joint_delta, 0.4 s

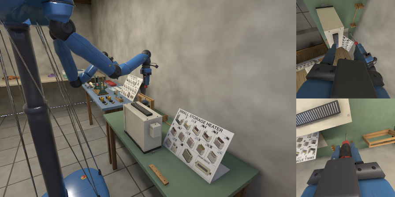R joints -16 43 70 0 -114 -160, 638 -52 418, 0 0 -100, 6 100 0, 33. L joints 7 4 130 40 -105 94, 486 128 465, 41 -57 -71, 86 -1 51, 58. Torso joints 844. Base. Camera 14 -1127 708, 49 81 -32, 86 -51 0

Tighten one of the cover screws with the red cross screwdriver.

R500502494500503500467 L500502497499501500500 B396525498
